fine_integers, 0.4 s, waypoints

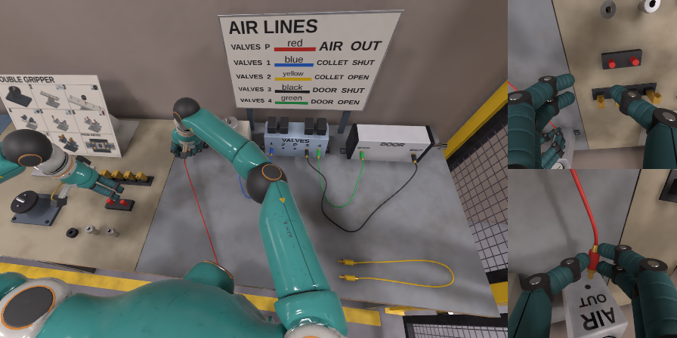R 562 183 61, 6 34 -94, -20 93 32, 7, tips 0 -11 146, 12 14 147, -12 11 147. L 348 321 164, 10 -1 -99, 16 99 1, 40, tips 0 29 145, 12 -28 147, -12 -28 146. Base. Camera 106 -171 732, 51 14 -85, 13 -99 -8
56196,18307,6095,-2830,29920,5112,672,0,-1114,14618,1151,1392,14715,-1152,1143,14677,34798,32055,16412,2490,30300,-35,3980,0,2900,14520,1151,-2786,14658,-1151,-2795,14647,0,0,0

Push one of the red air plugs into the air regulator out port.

56642,18338,6078,-2878,29927,5050,0,0,-460,14376,1151,996,14579,-1151,573,14496,34809,32055,16458,2503,30319,-49,3970,0,2911,14517,1151,-2837,14652,-1152,-2758,14640,13,23,0
